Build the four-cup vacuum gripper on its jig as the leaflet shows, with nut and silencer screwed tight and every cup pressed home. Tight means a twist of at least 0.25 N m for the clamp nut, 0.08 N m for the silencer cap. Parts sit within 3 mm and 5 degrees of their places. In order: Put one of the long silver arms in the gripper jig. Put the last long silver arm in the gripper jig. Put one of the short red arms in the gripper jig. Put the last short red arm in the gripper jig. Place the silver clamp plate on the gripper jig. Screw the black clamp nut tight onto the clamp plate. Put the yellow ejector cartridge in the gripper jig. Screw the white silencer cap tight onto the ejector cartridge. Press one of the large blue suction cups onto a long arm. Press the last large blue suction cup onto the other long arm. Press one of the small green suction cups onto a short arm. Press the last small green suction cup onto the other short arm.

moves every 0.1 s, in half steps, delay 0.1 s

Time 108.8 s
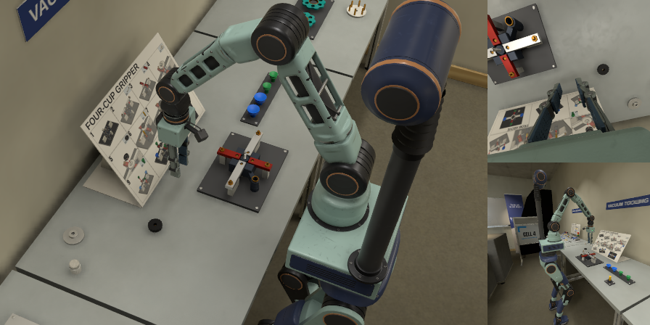C549 R468818522500600500461500408036e523687492

R478474490500494500540
R451470476500486500539
R428474462500478500500
R411482455500474500500
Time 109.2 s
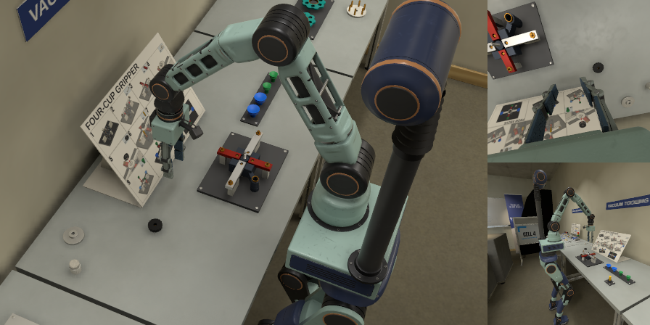C549 R460813518500600500468500405070e521688490

R406490451500472500500
R403494451500470500500
R402496450500470500500
R403496451501472502500
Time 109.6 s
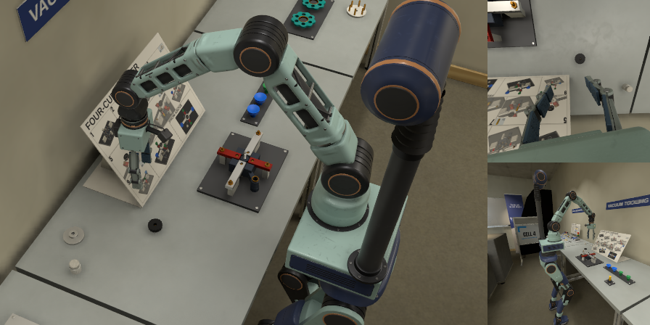C549 R439811508501600500490500401078e509696488

R404498453500472503500
R403500451498472501500
R404506453498472501500
R410524453500472503500
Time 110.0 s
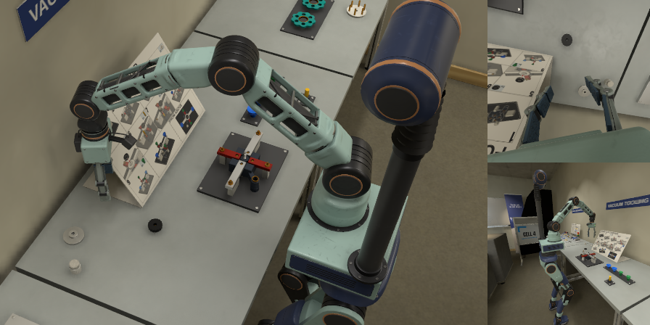C549 R416810496501600500514499401078e496709486

R415544456500474503500
R432568466500480503500
R447588475500486503500
R467596483500490503500
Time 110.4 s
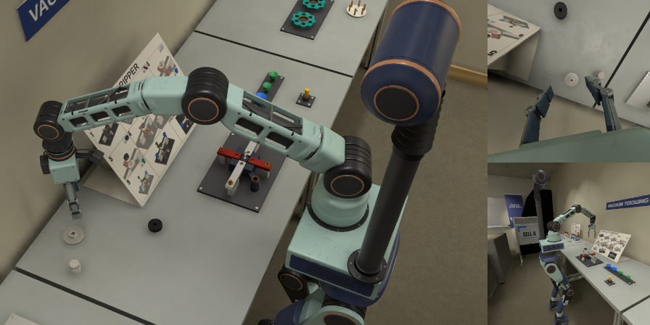C549 R401824488501600500529499404078e484729483

R481592493
R490572498500498503500
R497550500
R500524500
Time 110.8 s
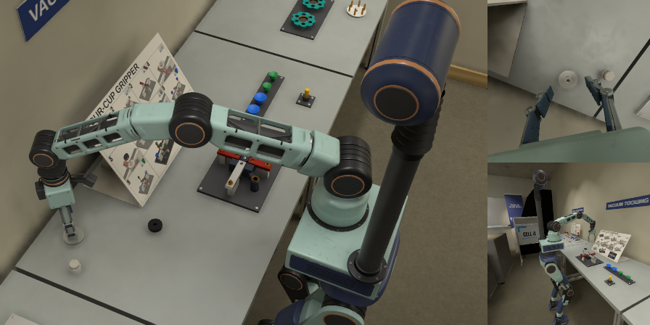C549 R398839487501600500532499405078e480740483

R501508502501500502500
hold
hold
R498516501
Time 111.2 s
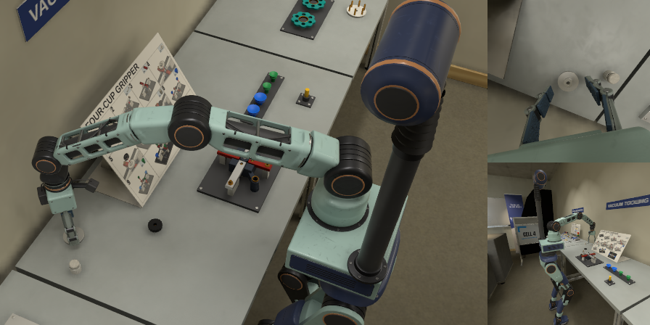C549 R398841487500600500532500405078e480740483

R497532503
R498540501
R500534500
R500520500
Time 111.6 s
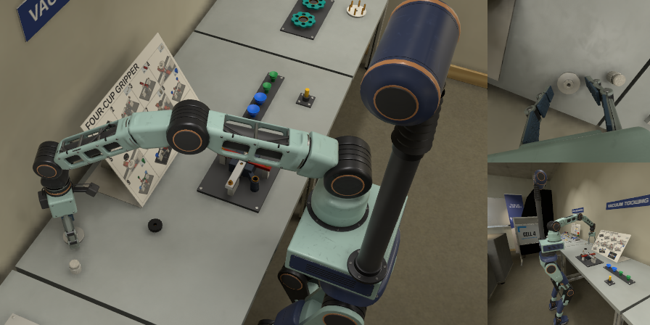C549 R398848487500600500532500405078e478745483

hold
hold
hold
R500500500500500500460
R500500500500500500460
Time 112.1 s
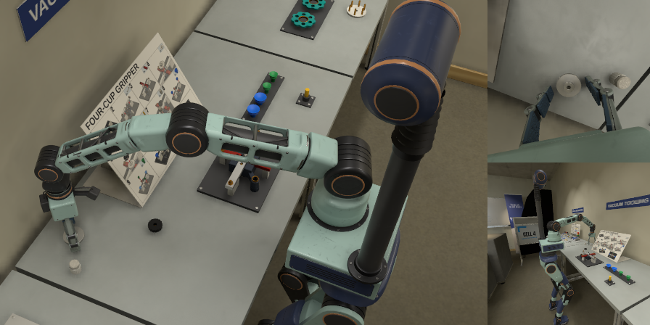C549 R397849487500600500532500405078e478746483

R500500500500500500460
R500500500500500500460
R500500500500500500460
R500502500500500500490
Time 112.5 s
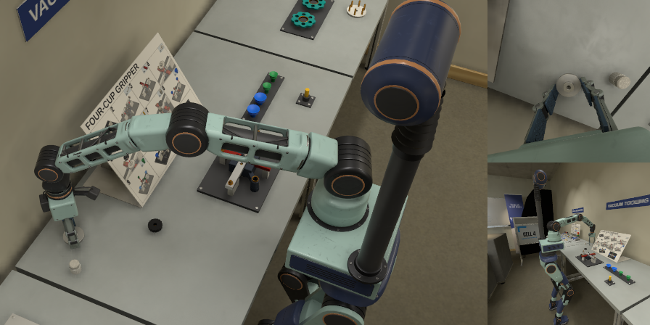C549 R397849487500600500532500405054e478746483

R500502500500500500490
R500502500500500500490
R500498500
R500484500
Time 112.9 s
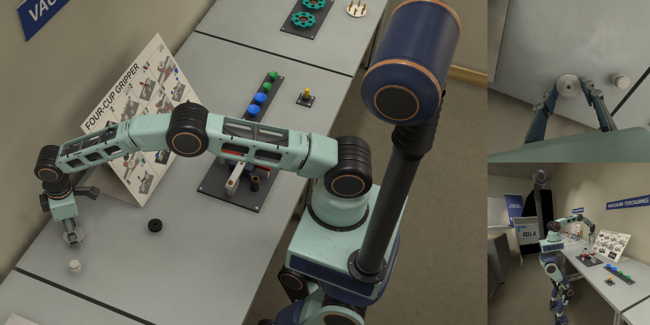C549 R398849487500600500532500405053e478746483

R501464502
R504434502
R508414503500498500500
R518400508500496500500
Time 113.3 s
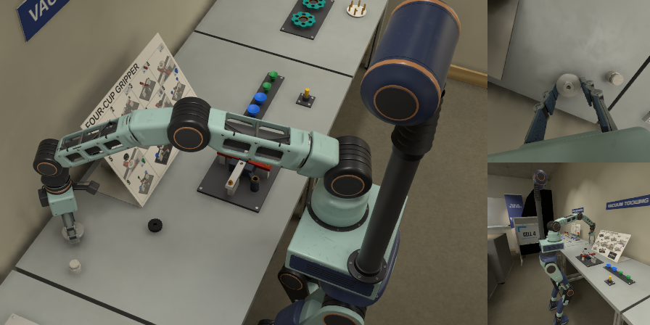C549 R398839487499600500532500405053e481736483

R530400517499492498500
R545410525500488497500
R561424532500486497500
R576444540499482498500
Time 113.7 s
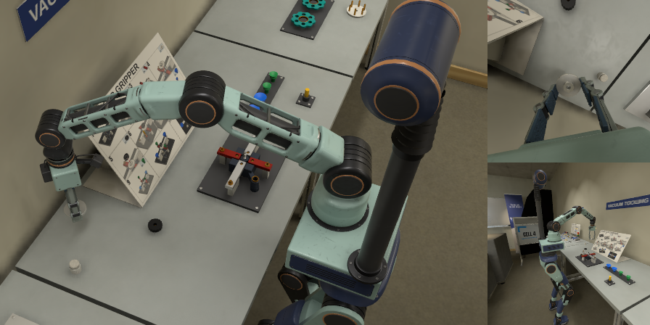C549 R406819492499600500539501408053e491717486

R587466547499478498500
R593488550500476497500
R595498550500476497500
R597502552502476499500
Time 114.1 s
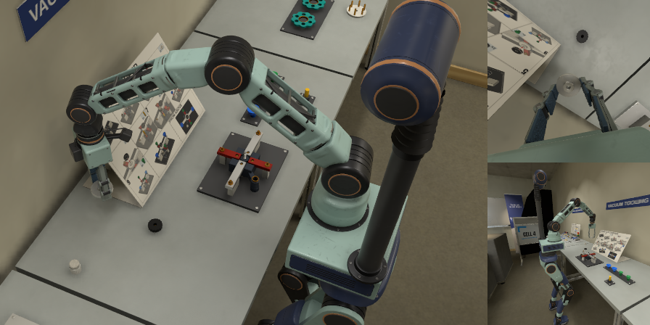C549 R428813503499600500556500417053e505701493

R595502550500476500500
R596502547499478498500
R595502550500478497500
R594502551500476497500
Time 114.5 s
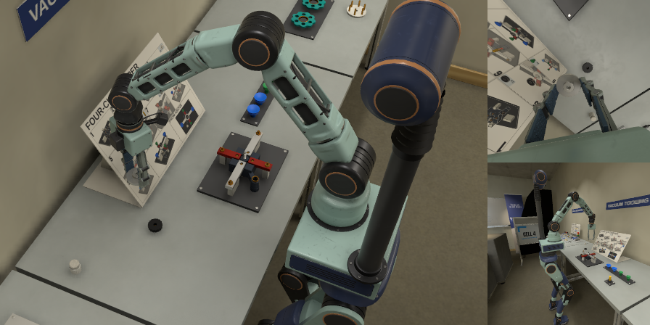C549 R449813514499600500569501428053e518692497

R594502549500476497500
R595502550500478497500
R595504550500478500500
R595504550500476500500
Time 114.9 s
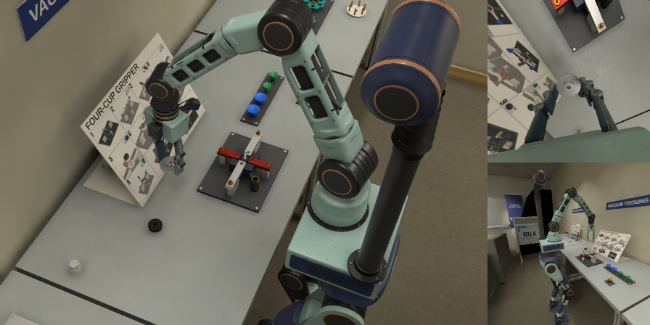C549 R470814525499600500581501441053e531686501

R595502550500476497500
R595502550500478497500
R595504550502476499500
R595508550502476499500
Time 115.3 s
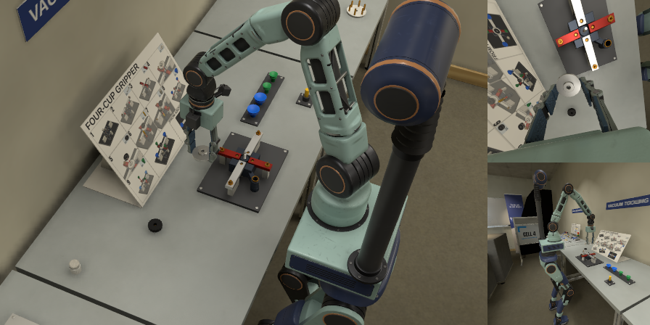C549 R488815534499600500589500455053e542682502

R591514548502478499500
R583528545499480498500
R572540538499482498500
R545544525502488499500
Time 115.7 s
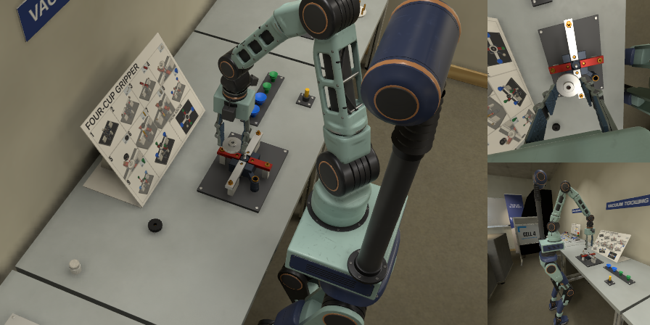C549 R508820544500600499595500470053e548682507

R520536512
R507522502502498499500
hold
hold
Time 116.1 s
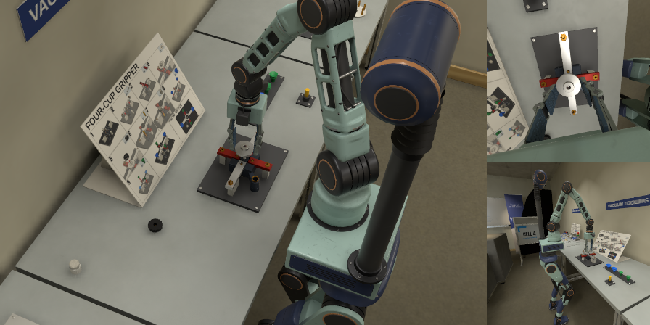C549 R512826546500600500597500474053e547684511

hold
R502504499
R500510497
R500514497502500499500
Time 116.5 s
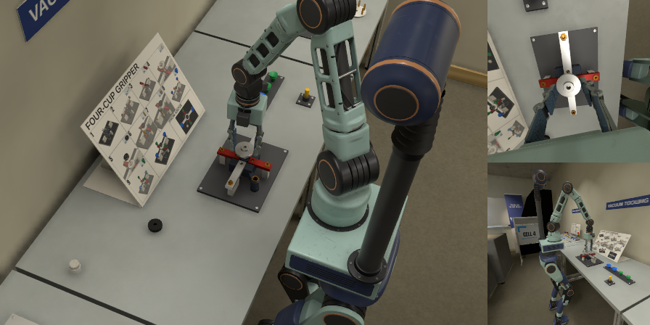C549 R512827546500600500597500474053e546685511

R502516499
R500518500
R500522500
R500522500
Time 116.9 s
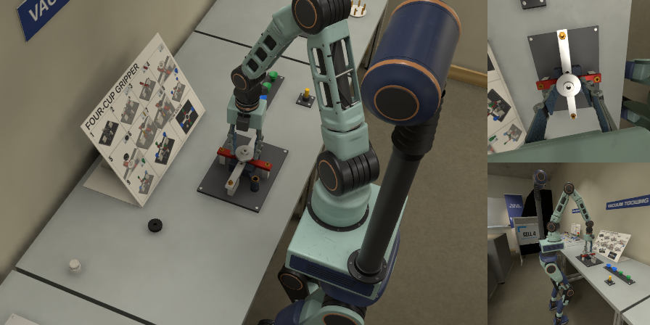C549 R512831546501600501597499474053e544686514

R500520500
R500512500
R500504500
hold
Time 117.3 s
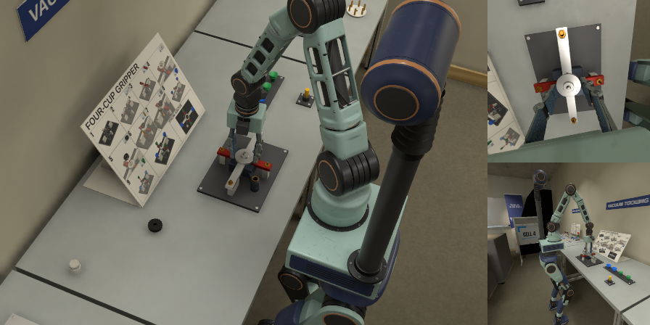C549 R512834546500600501597500474053e542688516

hold
R500502500500500500516
hold
hold
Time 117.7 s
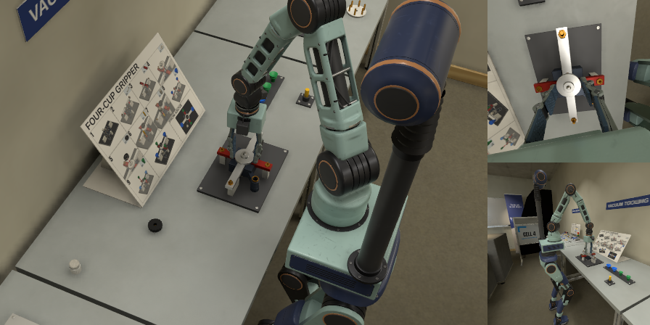C549 R512834546500600501597500474065e542688516

R500500500
hold
R500498500
R500490500
R499476498
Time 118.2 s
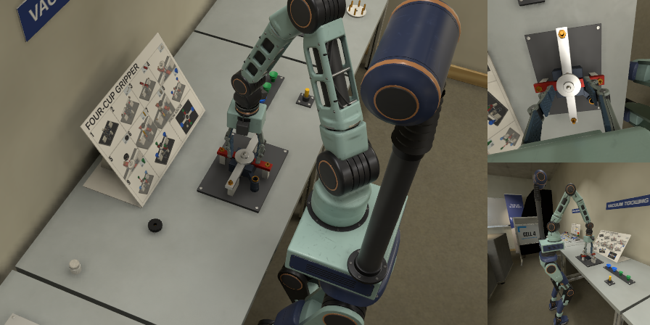C549 R512833546500600501597500474070e543687515

R496454495
R488428489500496500500
R471424475499490498500
R447438456499484498500
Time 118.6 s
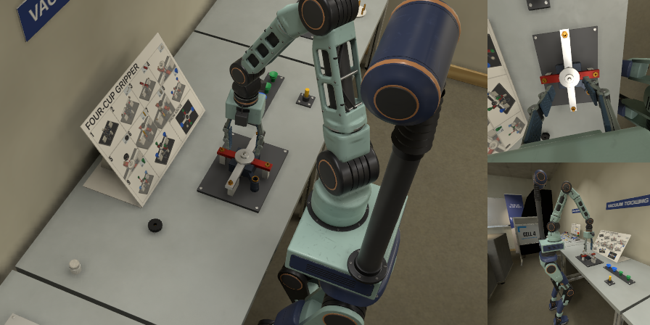C549 R509820543501600501597500477070e548682505

R429464442498480501500
R423494434498478501500
R422516433499476498500
R420526434498476501500
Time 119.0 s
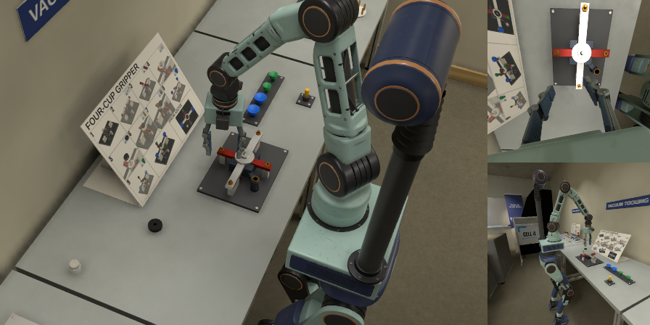C549 R493817530501600501600499494070e543682501

R422530433498476501500
R423530432498478501500
R423530432498478501500
R423530434500476503500e437528494
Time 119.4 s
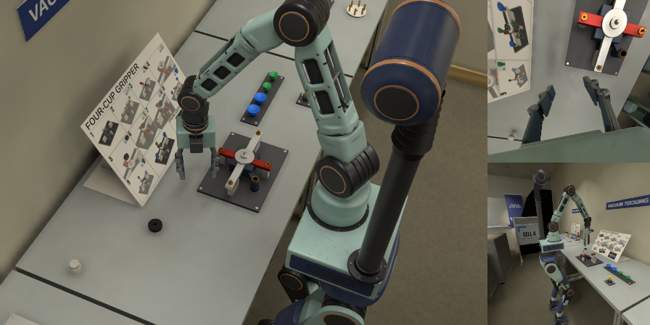C549 R476823515501600500599499511070e531687503

R423532434500476503500
R423534434498478501500
R428540438498478501500
R436546444500480503500
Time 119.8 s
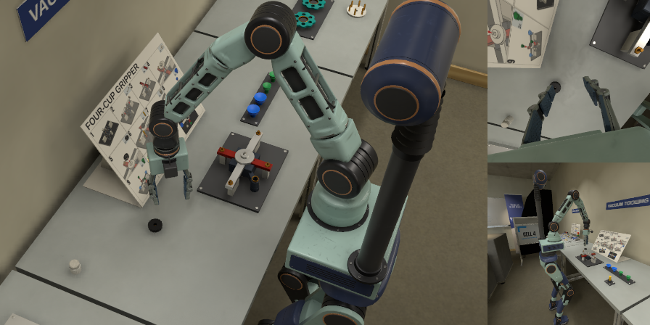C549 R458833500501600500595499530070e516695501

R451546458500486503500
R472540477500492503500
R488528489500496503500
R497512497
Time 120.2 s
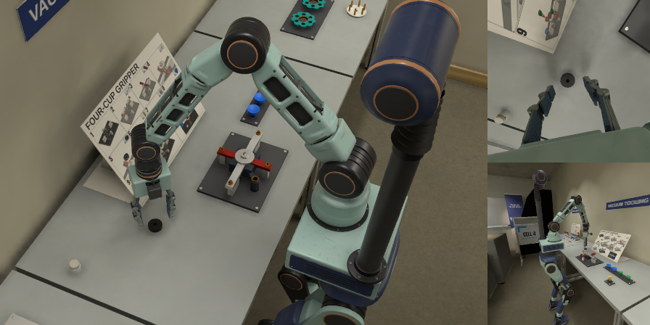C549 R452840495500600500593500536070e507702500

hold
hold
hold
hold
R498510501500500500492
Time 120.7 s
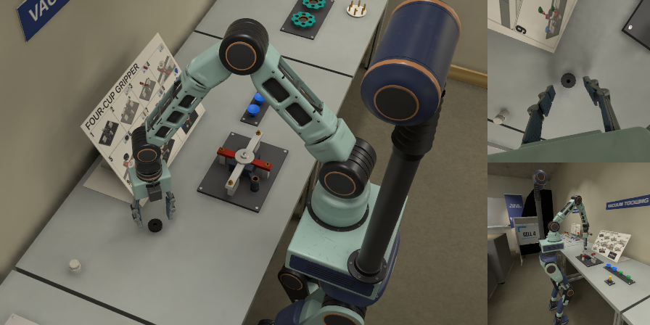C549 R452840495500600500593500535070e507702500

R498520504
R498528504
R500530503
R500530500
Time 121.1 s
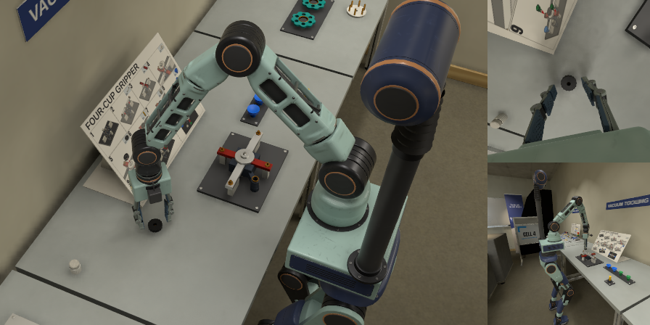C549 R452845496500600500594500535062e503705501

R500524500
R500512500
hold
hold
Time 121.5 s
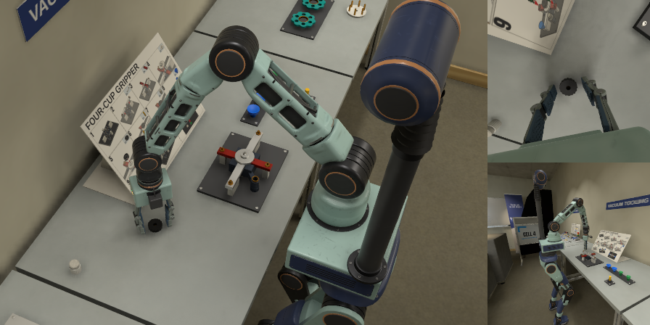C549 R452849496500600500593500536062e502707501

hold
R500500500500500500460
R500500500500500500460
R500500500500500500460
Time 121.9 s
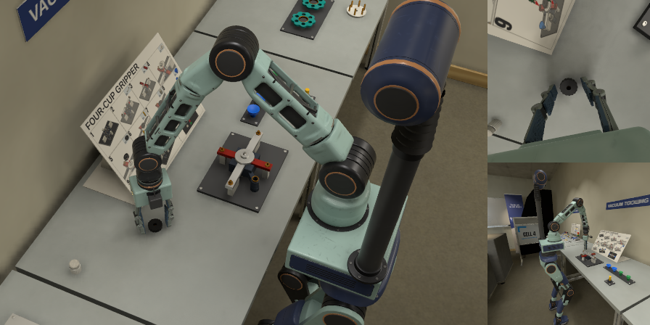C549 R452849496500600500593500536043e502707501

R500500500500500500460
R500500500500500500461
hold
hold
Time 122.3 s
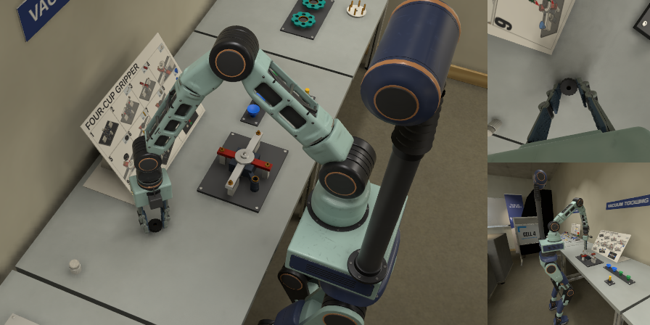C549 R452849496500600500593500536038e502707501

hold
R501490502
R503474503
R515456514500494500500
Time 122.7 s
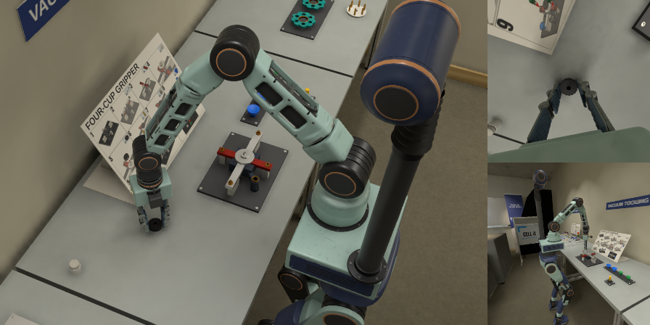C549 R452846496499600500593501535038e503706501

R535440528499488498500
R553438544499482498500
R568448558500476500500
R576460564500472500500
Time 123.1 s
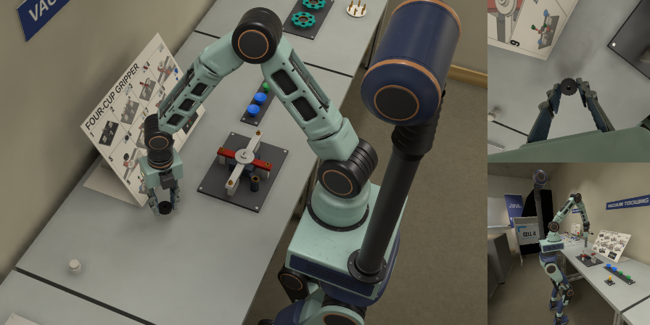C549 R463834505499600500588501548038e517695506

R578468567499472498500
R581472570500472497500
R583474569500472497500
R583474569502472499500
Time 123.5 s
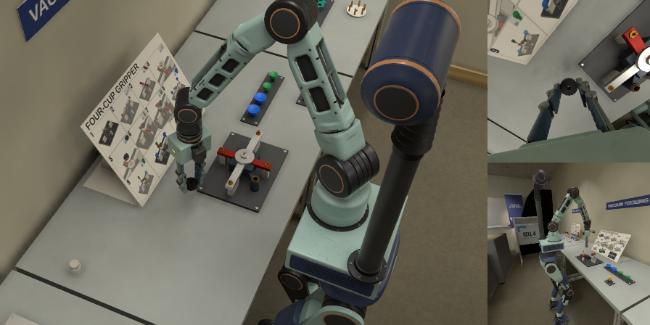C549 R480827520500600500576500565038e534689511

R580476569500472500500
R580476569499470498500e565482502
R580478569499470498500e565486505
R577484566502472499500e568494518
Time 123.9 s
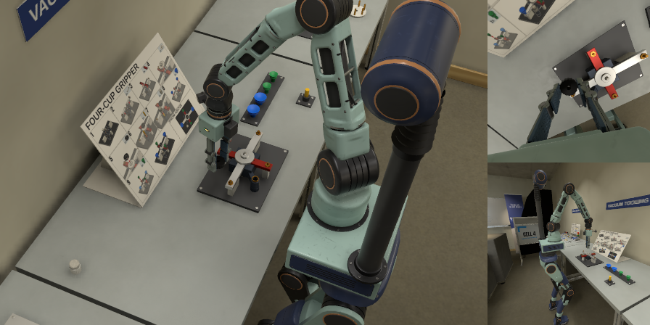C549 R500822536500600499557501582038e549685513

R572496560502476499500e571504534
R560506551500480500500e574518550
R541516536500486500500e559524550
R523522520500492500500e531522539
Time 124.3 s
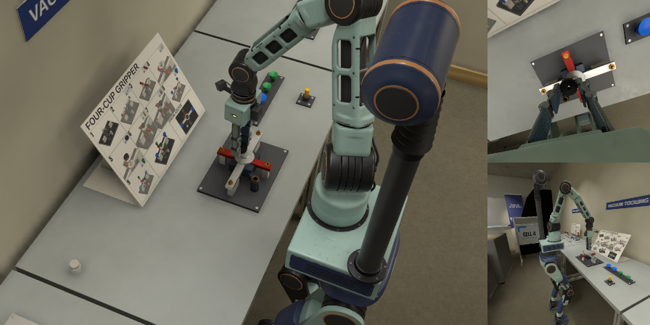C549 R511823545500600499547501588038e564688522

R508516506502496499500e510512521
R501506502e501504504
R500500500e499500498
Re499498498
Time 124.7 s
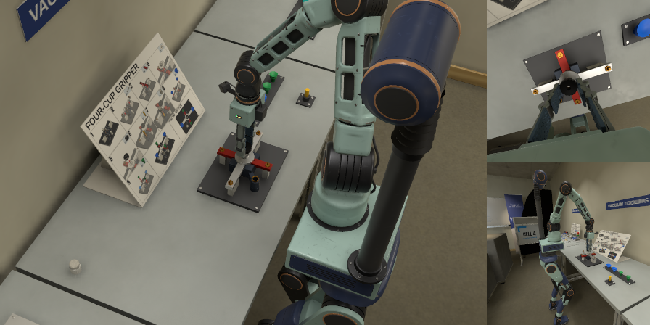C549 R513825546500600500545500589038e566689525

hold
R500502500
R501508502
R503516503e502510514
R501518502502500499500e503514519
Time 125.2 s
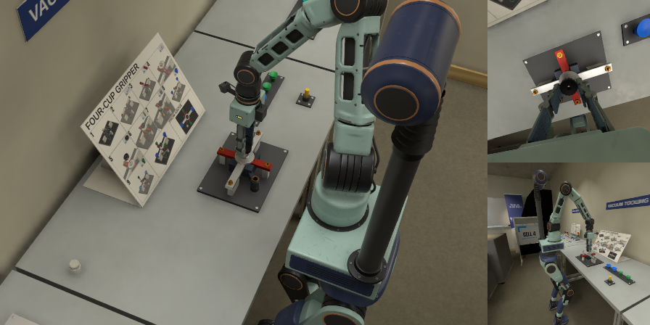C549 R513826546500600500545500589038e565690526

R501516502e501512517
Re501506510
R500506500501500502500
hold
